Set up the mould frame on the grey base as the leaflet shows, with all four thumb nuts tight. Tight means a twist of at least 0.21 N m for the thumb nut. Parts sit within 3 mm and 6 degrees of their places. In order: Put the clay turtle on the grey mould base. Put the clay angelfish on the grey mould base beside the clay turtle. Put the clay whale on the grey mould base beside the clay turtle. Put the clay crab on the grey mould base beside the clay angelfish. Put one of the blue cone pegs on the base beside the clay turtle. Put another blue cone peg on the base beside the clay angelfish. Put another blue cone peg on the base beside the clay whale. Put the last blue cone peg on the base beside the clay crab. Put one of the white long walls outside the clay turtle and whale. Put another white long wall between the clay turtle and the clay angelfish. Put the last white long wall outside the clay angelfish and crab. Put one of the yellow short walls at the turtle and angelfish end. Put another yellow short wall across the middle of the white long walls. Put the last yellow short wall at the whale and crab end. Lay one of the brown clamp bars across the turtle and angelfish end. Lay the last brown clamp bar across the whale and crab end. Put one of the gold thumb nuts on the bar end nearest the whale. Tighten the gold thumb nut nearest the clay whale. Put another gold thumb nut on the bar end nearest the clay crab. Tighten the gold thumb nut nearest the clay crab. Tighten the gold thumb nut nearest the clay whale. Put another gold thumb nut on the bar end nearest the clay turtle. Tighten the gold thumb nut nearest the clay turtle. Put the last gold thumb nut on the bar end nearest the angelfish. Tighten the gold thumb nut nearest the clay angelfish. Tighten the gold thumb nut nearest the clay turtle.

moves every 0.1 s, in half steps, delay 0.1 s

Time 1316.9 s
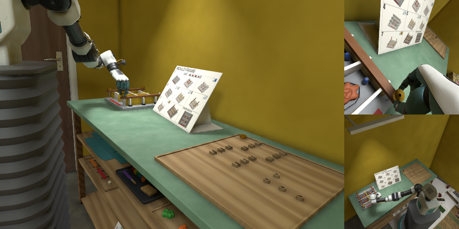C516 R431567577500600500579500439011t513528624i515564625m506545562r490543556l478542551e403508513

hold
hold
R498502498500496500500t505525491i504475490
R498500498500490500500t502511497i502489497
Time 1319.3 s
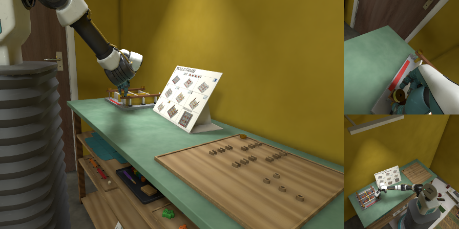C516 R431568577501600500420501560020t514522624i515572626m506543574r490540566l478539560e447523487

R498498500498410502500
R498498500500416500500
R496498499500436500500
R495498497498466500500
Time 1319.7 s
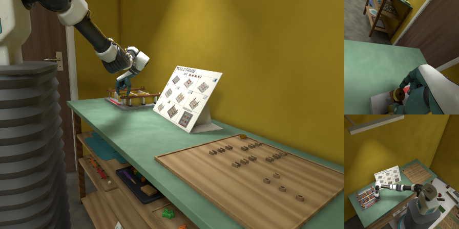C516 R431568577500600501400500504020t514522624i515572626m506543574r490540566l478539560e437513504

hold
hold
hold
R498500500500502500500t501504501i500494500
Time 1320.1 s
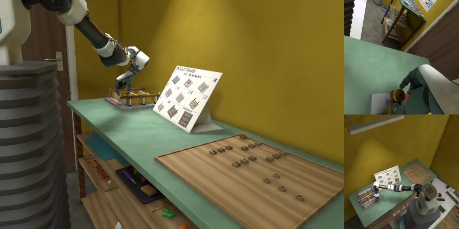C516 R431567577500600499400500495020t514522624i515572626m506543574r490540566l478539560e435511506

R498500500500504500500
R500500498500506500500t500504500i500494500
R500500498502508500500t500506500i500494500
R500500498502516500500i500498500
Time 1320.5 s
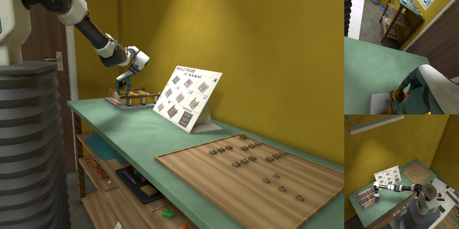C516 R431567577500600500400500499012t515527625i515566626m506543574r490540566l478539560e436512505

R500502498500528500500t501505499i501493498
R502502498500554500500t502517495i503482494m500500498r500500498l501501498
R500502498500578500500t504527490i505472489m500500497r500500497
R499500496500594500500t504530488i506469486m500500497l501501497
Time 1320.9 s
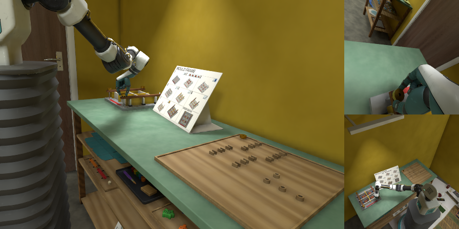C516 R431567577500600500405500532010t515529624i516565626m506543572r490540564l479539558e443520494

R497500496500598500500t504530488i505468486m500500497r500500497
R498500498502600500500m500500497r500500497l501500498
R498500498502600500500m500500497l500500498
R498502498502600500500m500500497r500500497l500500498
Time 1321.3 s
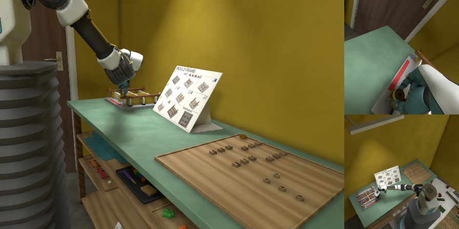C516 R431567577500600499446500584009t514529624i516565626m507543568r490540561l479540555e448528479

R498502498500604500500
R498502498500610500500m500500497r500501497l500501498
R498502498500616498500
R498502498500618498500
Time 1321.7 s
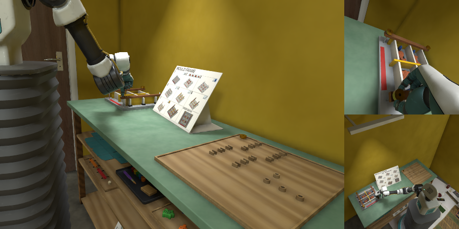C516 R431567577499600500526500596009t513529624i516565626m507544565r490541558l478541553e434537475

R498502498500620498500t506530488m500501498r500501498l500501498
R498502498500622498500
R498502498497622496500
R498502500498622498500m500501499r500502499
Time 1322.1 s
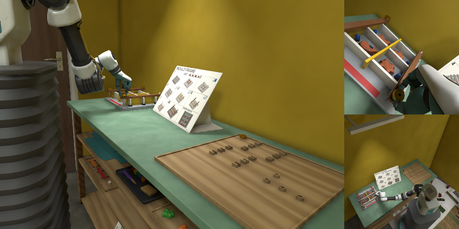C516 R431567577499600501584501555010t514529624i516564626m507545563r490542556l478542551e414537484

R498502500498620498500
R498502500498618498500
R498502498498606498500
R498500498498590498500
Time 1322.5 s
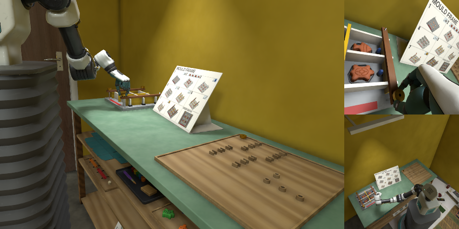C516 R431567577500600501596500472011t513529624i516564625m507545563r490543555l478542551e405524501

R498502498498578500500t508531488
R498502498498566500500
R498500498498542500500
hold
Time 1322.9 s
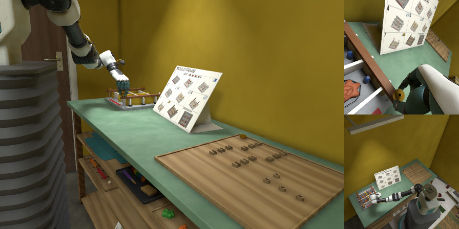C516 R431567577500600500579500439011t515529624i516564625m507545563r490543555l478542551e403509513

hold
Rt506529488i505471487
R498502500500496500500t503515496i502485496
R498502500500490500500t499500500i501500500
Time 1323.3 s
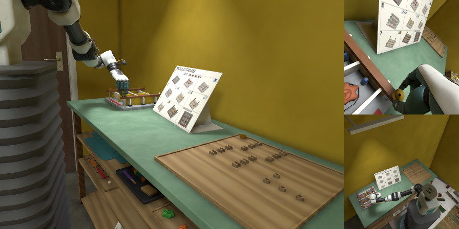C516 R431567577500600500580500440011t516528624i515565626m507545562r490543555l478542551e403509513

R498502500500478500500t499498500i501502500
R500502498500464500500t500496500i501503500
R498502498500440500500t500493500i500506500m500499503r500498502l500499502
R498500498500420500500i500506500m500498507r500499504l500499503
